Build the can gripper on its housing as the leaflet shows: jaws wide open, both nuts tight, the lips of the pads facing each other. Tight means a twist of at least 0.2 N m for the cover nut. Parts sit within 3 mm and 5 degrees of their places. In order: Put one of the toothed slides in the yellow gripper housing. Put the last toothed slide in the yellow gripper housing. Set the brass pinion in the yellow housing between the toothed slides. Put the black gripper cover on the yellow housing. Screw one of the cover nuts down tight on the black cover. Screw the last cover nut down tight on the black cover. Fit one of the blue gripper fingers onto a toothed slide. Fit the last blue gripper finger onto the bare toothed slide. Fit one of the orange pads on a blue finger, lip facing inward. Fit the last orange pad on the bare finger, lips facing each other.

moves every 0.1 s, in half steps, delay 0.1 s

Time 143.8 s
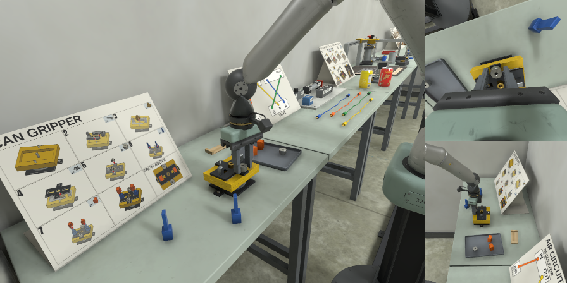C524 R515592402499600500427499432033e583474395

R500502500500384500500
R500500500500384500500
R500500500500384500500
R500500500502384500500
R500500500502386500500e503510540
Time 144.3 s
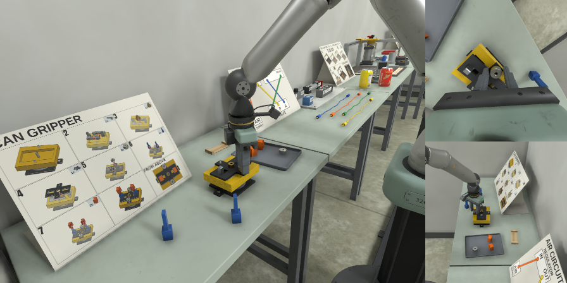C524 R515592402500600500529500404033e584475405

R500500500500386500500
R500500502500384500500
R500500498500384500500
R500502500500384500500
R500500502500384500500
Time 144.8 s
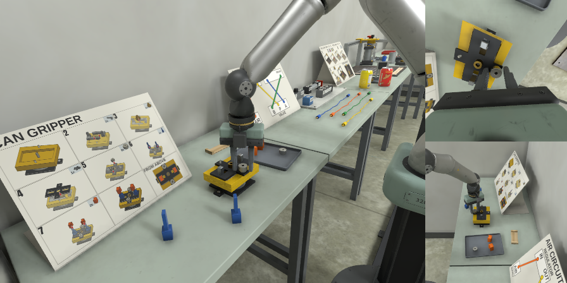C524 R515592402500600500599500485033e585478415

R500500500500386500500e503520546
R500500500500386500500
R500502500500384500500
R500500498500410500500
R500500500500460500500
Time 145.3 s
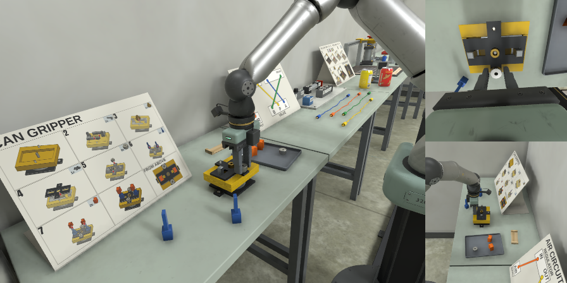C524 R515592402500600500559500581033e586483427

hold
hold
R500500500500500500467
hold
hold
